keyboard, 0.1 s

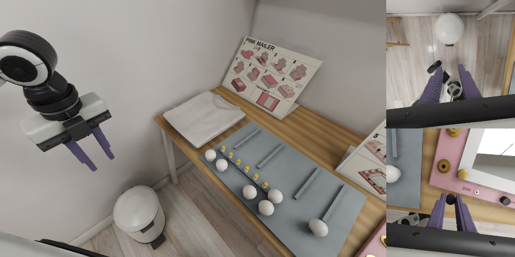R 443 504 -22, -1 100 1, 62 1 -78, 21. L -236 361 233, 0 100 0, 69 0 72, 36. Base. Camera 584, 0 73 69, 100 0 0

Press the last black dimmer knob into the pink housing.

R> d14 f1 s13 e1 x21
